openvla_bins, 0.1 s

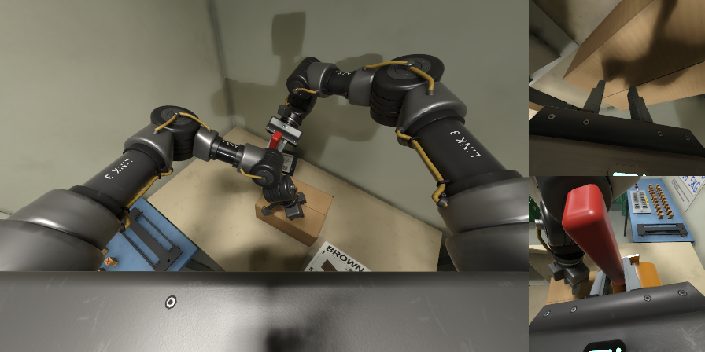R 16 -59 576, -49 86 9, -86 -50 12, 22. L 133 125 662, 45 42 79, -15 -83 53, 40. Base. Head 0 56. Camera 783, 0 -56 -83

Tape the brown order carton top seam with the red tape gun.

128 128 128 128 128 128 1 118 131 129 131 130 114 93 128 128 128 128 128
